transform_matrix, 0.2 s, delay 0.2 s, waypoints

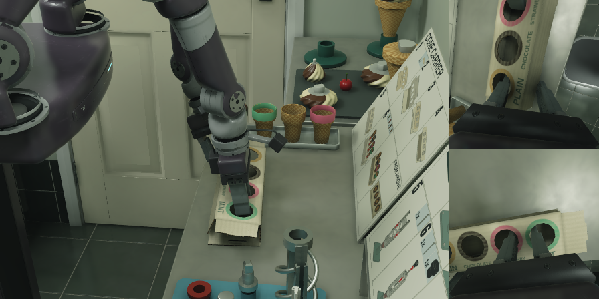R 404 -4 42, 14 0 -99, 1 -100 0, 30. L 362 157 33, 36 -25 -90, -93 -3 -37, 55. Base. Camera 491 -1043 777, -10 85 -51, 99 10 -3
right matrix: 0.990 0.013 0.143 0.404 0.013 -1.000 -0.001 -0.004 0.143 0.003 -0.990 0.042; gripper: 0.030
left matrix: -0.068 -0.929 0.365 0.362 -0.969 -0.026 -0.246 0.157 0.238 -0.370 -0.898 0.033; gripper: 0.055
base: 0.000 0.000 0.000

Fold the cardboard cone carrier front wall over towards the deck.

right matrix: 0.989 0.026 0.147 0.403 0.027 -1.000 -0.001 -0.005 0.147 0.005 -0.989 0.041; gripper: 0.015
left matrix: -0.066 -0.930 0.360 0.362 -0.969 -0.027 -0.246 0.157 0.238 -0.365 -0.900 0.034; gripper: 0.050
